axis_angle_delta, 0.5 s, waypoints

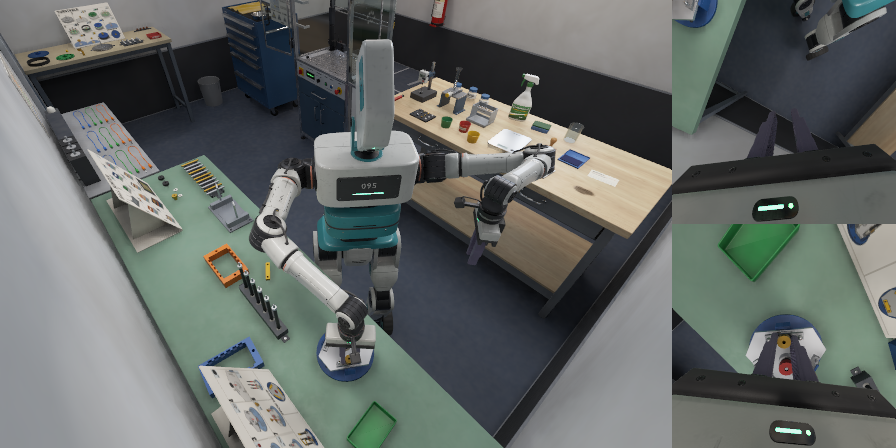R 559 -99 927, 0 0 -100, -14 -99 0, 24. L 355 294 1113, 0 0 -100, -97 26 0, 28. Base. Camera 997 -174 1935, -70 6 -71, 8 100 0

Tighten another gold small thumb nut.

right position: 0.1 -0.1 0.0; rotation: -0.01 -0.01 -1.00 42.9; gripper: 0.0
left position: 0.0 0.0 0.0
base: 0.0 0.0 0.0
